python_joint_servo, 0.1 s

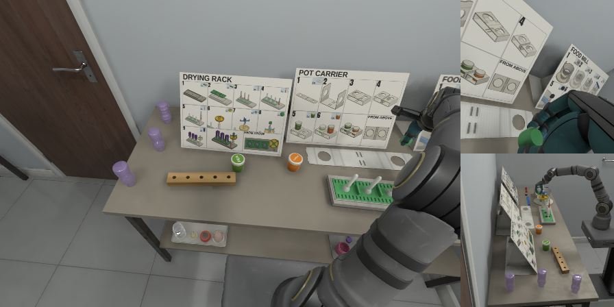R joints 38 23 2 82 -6 37 9, 503 -325 220, 0 0 -100, 75 -66 0, 19, tips 13 22 104, 18 54 106, 3 53 105. Torso joints 531. Base. Head 5 50. Camera 16 165 679, 64 6 -77, 9 -100 0
arm.servo_j([0.662, 0.408, 0.032, 1.440, -0.112, 0.651, 0.156])
arm.gripper.move(0.019)
arm.move_thumb(0.013, 0.022, 0.104)
arm.move_index(0.018, 0.054, 0.106)
arm.move_middle(0.003, 0.053, 0.105)
torso.move(0.531)
base.move(0.000, 0.000, 0.000)
head.move(0.087, 0.873)

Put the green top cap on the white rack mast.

arm.servo_j([0.748, 0.455, 0.020, 1.338, -0.066, 0.702, 0.089])
arm.gripper.move(0.004)
arm.move_thumb(0.014, 0.035, 0.101)
arm.move_index(0.017, 0.045, 0.103)
arm.move_middle(0.004, 0.050, 0.104)
head.move(0.087, 0.874)
